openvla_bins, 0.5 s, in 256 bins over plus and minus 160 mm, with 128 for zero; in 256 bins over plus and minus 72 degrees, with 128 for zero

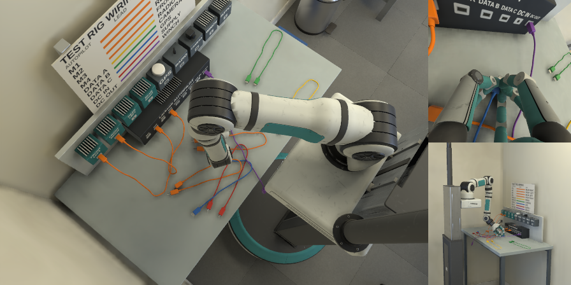R -9 -90 1334, -11 -53 84, 97 14 21, 9, tips 0 -12 141, 8 -3 140, 6 8 140, -5 15 142, -13 -11 142. Base. Camera 2126, 2 -29 -96

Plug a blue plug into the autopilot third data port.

128 125 115 128 128 128 0 128 126 130 131 128 131 130 131 131 127 131 132 124 128 131 128 128 128
